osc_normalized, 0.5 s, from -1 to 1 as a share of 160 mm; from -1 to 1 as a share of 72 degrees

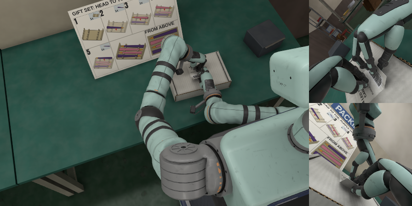R 440 4 74, 68 -5 -73, 70 -23 67, 3, tips 13 30 105, 18 43 106, 3 48 105. L 478 0 66, 0 -1 -100, 7 100 -1, 0, tips 11 -37 103, 18 -41 105, 3 -40 104. Base. Camera -75 312 1065, 42 -9 -90, -32 -95 -5

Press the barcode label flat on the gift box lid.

[-0.034, 0.000, -0.012, 0.012, 0.179, 0.000, 0.62, -0.003, -0.022, 0.001, -0.001, 0.010, -0.005, 0.000, 0.007, 0.000, -0.011, 0.003, -0.006, 0.000, 0.000, 0.000, 1.00, 0.000, 0.000, 0.000, 0.000, 0.000, 0.000, 0.000, 0.000, 0.000, 0.000, 0.000, 0.000]
